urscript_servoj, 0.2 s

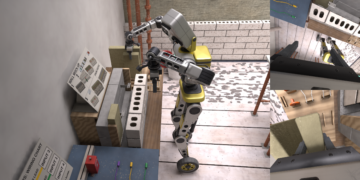R joints 109 66 -121 90 -82 76 28, 452 -407 269, 0 0 -100, 12 99 0, 50. L joints 13 127 18 111 137 -103 29, 278 337 559, 0 0 -100, 0 -100 0, 110. Torso joints 482. Base. Camera 319 1407 1470, 5 -75 -66, -100 0 -8
servoj([1.9031, 1.1561, -2.1137, 1.5687, -1.4343, 1.3323, 0.4823]) # right
rq_move(140) # right
servoj([0.2276, 2.2123, 0.3197, 1.9398, 2.3841, -1.7895, 0.4976]) # left
rq_move(0) # left
set_torso([0.482])
set_base([0.000, 0.000, 0.0000])

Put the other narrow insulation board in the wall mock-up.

servoj([1.9157, 1.1574, -2.1068, 1.5671, -1.4303, 1.3512, 0.4796]) # right
rq_move(163) # right
servoj([0.2289, 2.2114, 0.3189, 1.9402, 2.3837, -1.7899, 0.4976]) # left
